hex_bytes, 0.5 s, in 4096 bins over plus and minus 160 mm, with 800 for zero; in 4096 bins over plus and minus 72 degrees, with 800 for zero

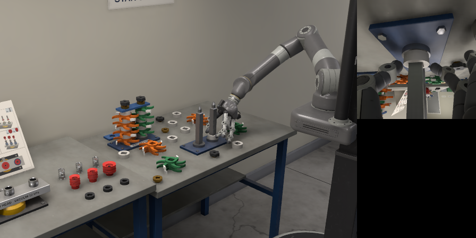R 181 846 2079, -53 76 -37, 54 -4 -84, 53, tips 0 -39 176, 30 97 176, 0 37 178, -30 108 170. Base. Camera 903, 0 35 94, 100 -1 0

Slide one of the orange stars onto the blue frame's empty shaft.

90670E4098E980B90B96E8007E68008009227338008148008008AA778800800800
